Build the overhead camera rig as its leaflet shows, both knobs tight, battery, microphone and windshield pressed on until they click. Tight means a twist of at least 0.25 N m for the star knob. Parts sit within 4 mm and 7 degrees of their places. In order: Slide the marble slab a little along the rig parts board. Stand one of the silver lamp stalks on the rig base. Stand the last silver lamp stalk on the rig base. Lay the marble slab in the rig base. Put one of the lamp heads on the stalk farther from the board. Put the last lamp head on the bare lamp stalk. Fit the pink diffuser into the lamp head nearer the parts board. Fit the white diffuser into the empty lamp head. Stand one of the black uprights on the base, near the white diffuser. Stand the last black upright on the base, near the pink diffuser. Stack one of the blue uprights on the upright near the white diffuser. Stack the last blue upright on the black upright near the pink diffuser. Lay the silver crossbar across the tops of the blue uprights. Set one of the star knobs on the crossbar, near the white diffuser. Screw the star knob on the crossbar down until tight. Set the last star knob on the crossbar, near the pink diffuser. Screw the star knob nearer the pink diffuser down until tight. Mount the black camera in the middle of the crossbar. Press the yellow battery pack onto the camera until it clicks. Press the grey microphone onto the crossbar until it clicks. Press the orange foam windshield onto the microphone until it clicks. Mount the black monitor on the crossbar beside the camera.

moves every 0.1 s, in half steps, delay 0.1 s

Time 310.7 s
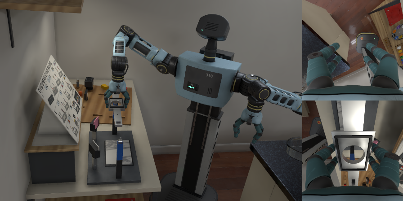C528 R470679570499600502401499487072t519457631i519546631m481546631r481457631e474611643 L617674508500600500412500548060t519538631i519462631m481463631r481538631e686643531

R511504443
R509504449
R508502455
R506500468
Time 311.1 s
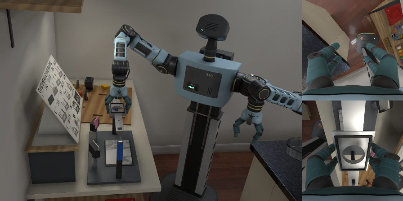C528 R473681558499600501401499486072t519457631i519546631m481546631r481457631e475608632 L617674508500600500412500548060t519538631i519462631m481463631r481538631e686643531

hold
hold
hold
hold
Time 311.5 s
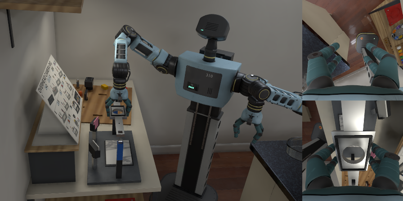C528 R474682554499600501401499486072t519457631i519546631m481546631r481457631e476607628 L617674508500600500412500548060t519538631i519462631m481463631r481538631e686643531

hold
hold
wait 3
R501500506
R501506506
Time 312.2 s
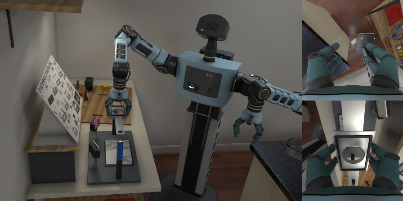C528 R473682554499600500401499486072t519457631i519546631m481546631r481457631e476607628 L617674508500600500412500548060t519538631i519462631m481463631r481538631e686643531

R504512505502500501500
R502514504
R502514504
R502514504
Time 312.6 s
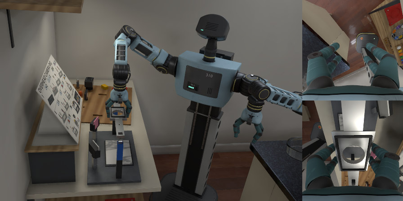C528 R474684555499600501401499486072t519457631i519546631m481546631r481457631e476607628 L617674508500600500412500548060t519538631i519462631m481463631r481538631e686643531

R502514504
R502514504
hold
R502504501
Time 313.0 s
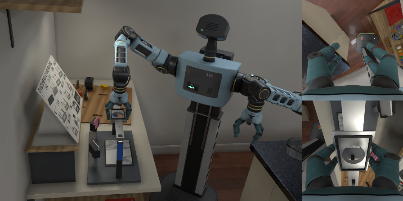C528 R474687555498600501401499486072t519457631i519546631m481546631r481457631e476608627 L617674508500600500412500548060t519538631i519462631m481463631r481538631e686643531

R502498501
hold
hold
R502498501
R502502501
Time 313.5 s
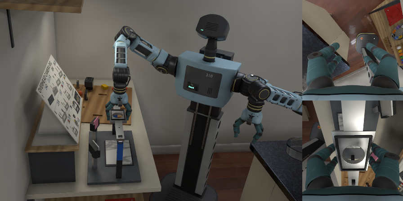C528 R474688555499600501401499486072t519457631i519546631m481546631r481457631e476608627 L617674508500600500412500548060t519538631i519462631m481463631r481538631e686643531

R502506501
R502508501
R502508501
R502508501
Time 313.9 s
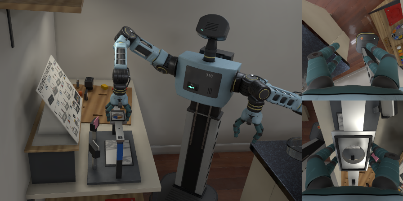C528 R474689554499600501401499486072t519457631i519546631m481546631r481457631e476609627 L617674508500600500412500548060t519538631i519462631m481463631r481538631e686643531

R501508503
R502510504
R502510504
R502508504
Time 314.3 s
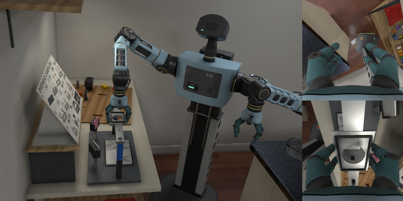C528 R474691554498600501401499486072t519457631i519546631m481546631r481457631e475609626 L617674508500600500412500548060t519538631i519462631m481463631r481538631e686643531

R502504501
hold
hold
hold
R501502503t500527496i500457491m500458492r500540490
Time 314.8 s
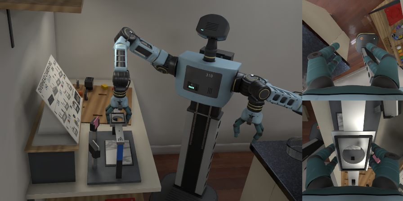C528 R474692554499600501401499486072t519457631i519546631m481546631r481457631e475610626 L617674508500600500412500548060t519538631i519462631m481463631r481538631e686643531

Rt500509500i500485500m500485500r500514499
R501502503t500499500i500501500m500501500r500499500
Rt500497500i500503500m500503500r500497500
Rt500495500i500505500m500505500r500495500
Rt500486500i500511500m500512500r500487500
Rt500488500i500511500
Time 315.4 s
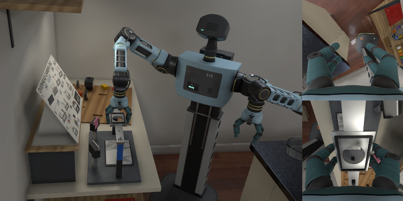C528 R474693554498600501401499486080t519454631i519550631m481550631r481454631e475610625 L617674508500600500412500548060t519538631i519462631m481463631r481538631e686643531

Rt500493500i500505500m500505500r500492500
Ri500500499m500499500r500498500
Rt500501500i500498500
hold
